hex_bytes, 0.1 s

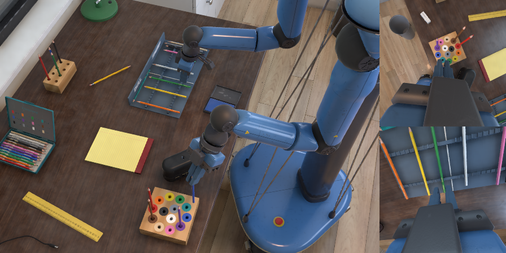R -48 1287 1141, -16 99 5, 33 0 95, 17. L -16 1135 615, -38 86 -33, -65 0 76, 6. Base. Camera 1357, -2 82 58, 100 2 0

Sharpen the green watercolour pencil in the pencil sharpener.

7F380184F800800800D1B8387E5832800800800FFF800800800
